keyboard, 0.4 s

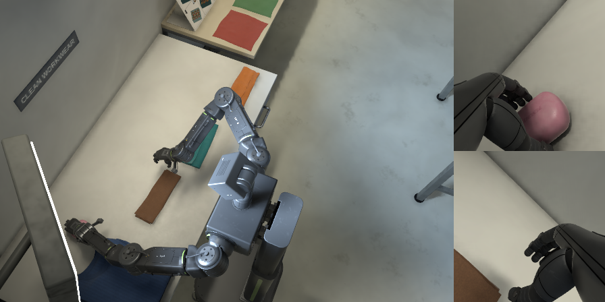R -247 1729 894, -9 99 4, -92 -10 39, 46, tips 13 10 104, 18 68 106, 3 68 105, -10 68 102, -23 70 92. L -611 1820 607, -10 99 7, 82 12 -56, 63, tips 13 -2 104, 18 -76 105, 3 -78 105, -10 -80 102, -24 -80 90. Base. Camera 2641, 3 87 49, 100 -3 0

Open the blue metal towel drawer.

L> x14 thumb 0 -4 0 index 0 5 0 middle 0 7 0 ring 0 6 0 little 1 10 2
